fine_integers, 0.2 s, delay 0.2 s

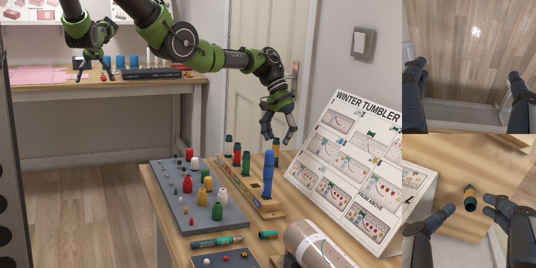R 693 -118 81, 0 0 -100, -38 93 0, 43, tips 0 -31 145, 12 30 147, -12 29 146. L 253 741 118, 0 0 -100, -100 0 0, 126, tips 0 75 145, 12 -74 147, -12 -74 147. Base. Camera 22 -1178 519, 34 88 -33, 93 -36 2
69335,-11815,8136,6018,-30815,-5,4318,0,-3053,14538,1152,3011,14685,-1151,2938,14646,25350,74106,11802,22196,-22188,2,12610,0,7519,14543,1151,-7409,14653,-1152,-7409,14653,0,0,0

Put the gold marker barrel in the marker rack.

69242,-11824,6151,6021,-30821,-2,4340,0,-3080,14542,1151,3014,14692,-1151,2973,14653,25341,74104,11797,22204,-22198,-16,12610,0,7519,14542,1151,-7410,14652,-1151,-7410,14652,2,11,0
